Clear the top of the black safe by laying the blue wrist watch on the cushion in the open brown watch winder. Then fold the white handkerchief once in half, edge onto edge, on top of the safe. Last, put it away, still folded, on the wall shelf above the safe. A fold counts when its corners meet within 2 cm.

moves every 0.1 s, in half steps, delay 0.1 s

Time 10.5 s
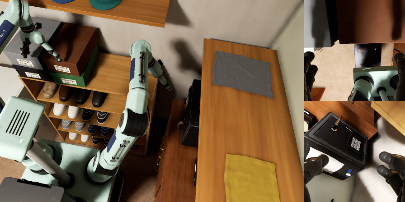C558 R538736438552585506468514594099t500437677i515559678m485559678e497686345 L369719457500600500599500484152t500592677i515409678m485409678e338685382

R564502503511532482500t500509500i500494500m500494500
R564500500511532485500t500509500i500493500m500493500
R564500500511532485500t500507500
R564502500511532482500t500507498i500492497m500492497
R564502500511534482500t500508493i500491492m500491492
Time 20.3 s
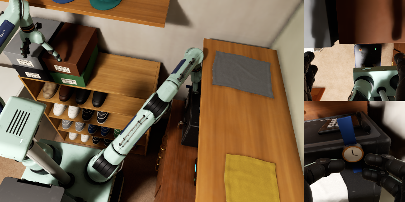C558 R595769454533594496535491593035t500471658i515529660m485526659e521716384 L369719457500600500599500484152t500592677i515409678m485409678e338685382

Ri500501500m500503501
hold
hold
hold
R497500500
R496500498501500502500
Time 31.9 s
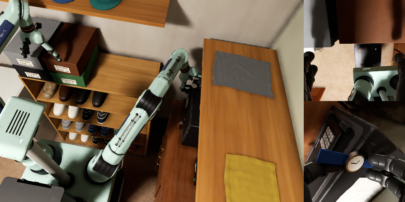C558 R590772454553584489580454538044t500467658i515533659m485533660e512707382 L369719458500600500599500484152t500592677i515409678m485409678e338685382

R499496496514500482500i500502502
R500498493510500490500t500499500
R498500491505500496500i500501500
R499500488i500499498
R499498488
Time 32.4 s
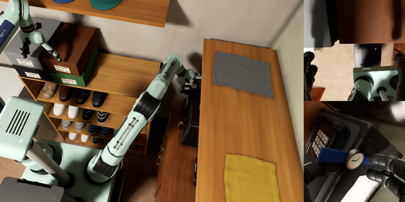C558 R589771453563578498574441532046t500465658i515534660m485533660e510701374 L369719457500600500599500484152t500592677i515409678m485409678e338685382

R499488488497500502500i500499499
R500480490493500508500
R501470494488500514500
R502468499484498519500
R499474506483490520500t500499500
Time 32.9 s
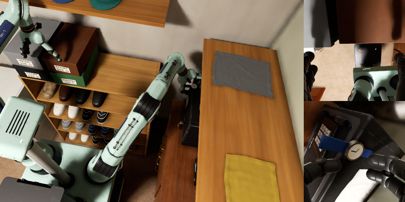C558 R589766450558581493578448536046t500465658i515533659m485533660e511703377 L369719457500600500599500484152t500592677i515409678m485409678e338685382

R499484506483482517500i500501501
R501494504485476513500
R501498504488472511500
R499502506490470510500
R499504506489470508500
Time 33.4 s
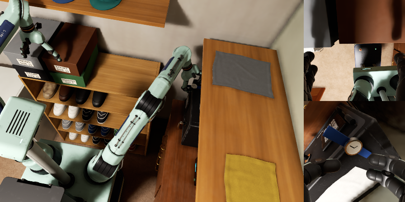C558 R589764451548587491576464554047t500464658i515534660m485534660e512706380 L369719457500600500599500484152t500592677i515409678m485409678e338685382

R501504504489470508500
R502504506492470509500
R502502506492470509500
R501502504490470510500
R499504506490470510500e516512501
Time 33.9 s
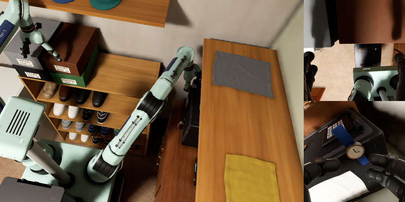C558 R589765453542591496558477578047t500464658i515534660m485534660e515708380 L369719457500600500599500484152t500592677i515409678m485409678e338685382

R500502507492470509500
R502504506490470510500
R502502506490472510500
R500504507492474509500
R501502504495478506500
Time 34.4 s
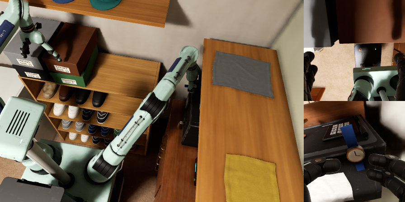C558 R589766455535594498536489593047t500464658i515534660m485534660e518711382 L369719458500600500599500484152t500592677i515409678m485409678e338685382

R498502501495488504500
R500500500498496501500
hold
hold
R500502500497492502500
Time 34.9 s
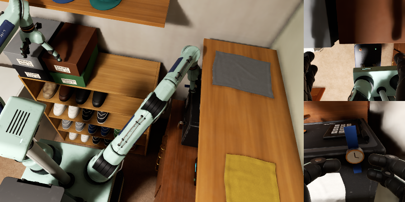C558 R589766455533595498528492596047t500464658i515534660m485534660e519712382 L369719458500600500599500484152t500592677i515409678m485409678e338685382

R500506503493484508500
R500510503491478512500
R501512502490478510500
R500512500493482508500
R498512501496488505500
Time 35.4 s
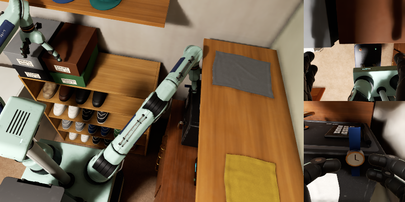C558 R589768456526596496513500599047t500464658i515534660m485534660e521717386 L369719457500600500599500484152t500592677i515409678m485409678e338685382

R498512501
R498512501
R500508500
hold
hold
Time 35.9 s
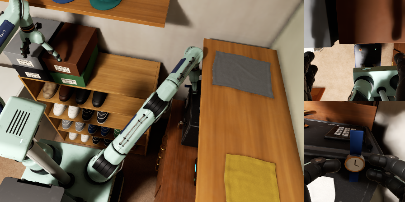C558 R589771456525597496510501600047t500464658i515534660m485534660e521717386 L369719457500600500599500484152t500592677i515409678m485409678e338685382

Rt500501500i500499500m500499500
Rt500500501
Rt500502501i500498500m500498500
hold
Rt500501500i500499500m500499500
Rt500504499i500496500m500497500
Rt500503500i500499500m500499500
Rt500502500
Rt500503500i500499500m500499500
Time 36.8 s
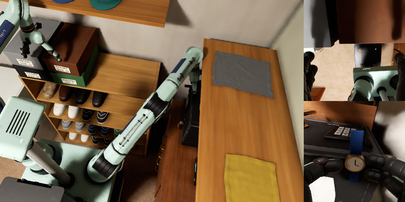C558 R589771456525597496510501600040t500469658i515530660m485530660e521717386 L369719457500600500599500484152t500592677i515409678m485409678e338685382

Rt500504499i500497499m500497499
Rt500505498m500496499
Ri500497499
Rt500503499i500497499m500497499
Rm500498500
Rm500498500
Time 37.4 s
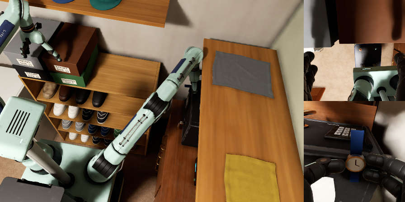C558 R589771456525597497510501600032t500473657i515528659m485527659e521717386 L369719457500600500599500484152t500592677i515409678m485409678e338685382

Rt500503500i500496500
Rm500498500
Ri500496499
Rt500503499m500497499
Ri500495498
Rt500504499i500495499
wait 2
R502500499497490500500
R500502497497478500500
R502502496497474500500
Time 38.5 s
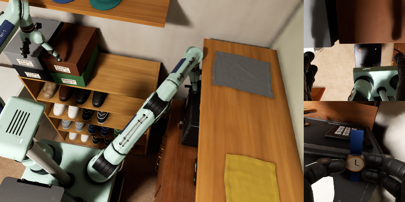C558 R589771456525597497505502600030t500474658i515527660m485526659e521717386 L369719457500600500599500484152t500592677i515409678m485409678e338685382

R502502496497474500500
R502502499496472501500
R502502499496472501500
R500502497499472498500
R500502497500472497500
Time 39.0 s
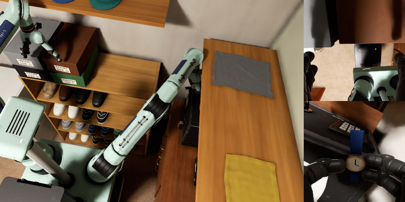C558 R589771455526597500480505598030t500474658i515527660m485525659e522715383 L369719457500600500599500484152t500592677i515409678m485409678e338685382

R502502496500472497500
R502502496500472497500
R500502497500472497500
R502502496500472497500
R502502496502472496500
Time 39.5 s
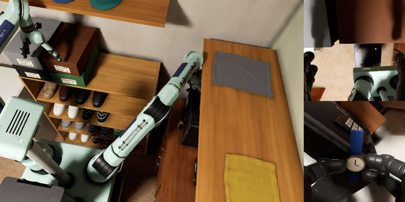C558 R590771454527596508453506588030t500474658i515527660m485525659e522710375 L369719457500600500599500484152t500592677i515409678m485409678e338685382

R500502497501474494500
R500502497501474494500
R500502497501472494500
R500504497501472494500
R500504497501474494500
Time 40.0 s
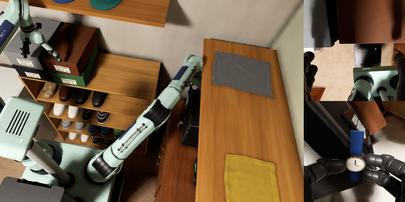C558 R590771454529594516433508574030t500474658i515527660m485525659e522706368 L369719457500600500599500484152t500592677i515409678m485409678e338685382

R500504497501476494500
R500504497501478494500
R500504497500486497500
hold
hold
